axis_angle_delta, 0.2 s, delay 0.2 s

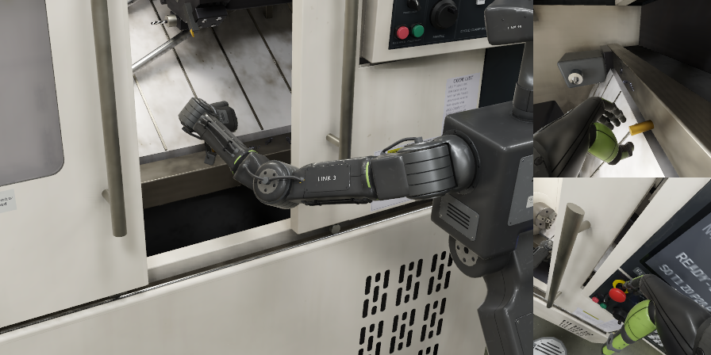R 295 30 823, 0 0 -100, 100 0 0, 96, tips 15 -12 123, 21 106 124, 4 106 125, -13 107 122, -28 104 102. L 720 339 310, 82 -2 -57, 2 100 0, 38, tips 15 -22 124, 21 -74 125, 4 -75 125, -12 -74 122, -27 -76 110. Camera -953 1103 1159, 77 -43 -47, -47 -88 3

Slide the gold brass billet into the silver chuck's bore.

right rotation: 0.58 -0.81 0.02 0.1
left position: -0.1 -0.1 -2.1; rotation: -0.24 -0.18 -0.95 0.1; gripper: 2.9; thumb: 0.0 -0.6 0.0; index: 0.0 0.4 0.0; middle: 0.0 0.4 0.0; ring: 0.0 0.3 0.0; little: 0.0 0.4 0.0
